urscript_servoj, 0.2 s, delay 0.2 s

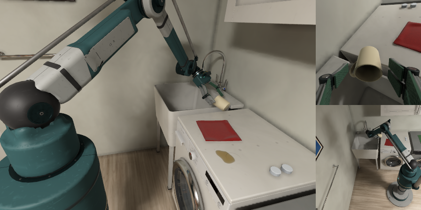R joints 49 62 133 -50 93 -71, 524 -910 928, -60 -46 -65, -44 87 -22, 112. Torso joints 266. Camera -435 -251 1431, 86 -20 -46, -22 -98 1
servoj([0.8489, 1.0772, 2.3151, -0.8653, 1.6208, -1.2342])
rq_move(80)
set_torso([0.266])

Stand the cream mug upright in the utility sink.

servoj([0.8828, 1.0939, 2.3413, -0.8434, 1.5855, -1.2321])
rq_move(142)
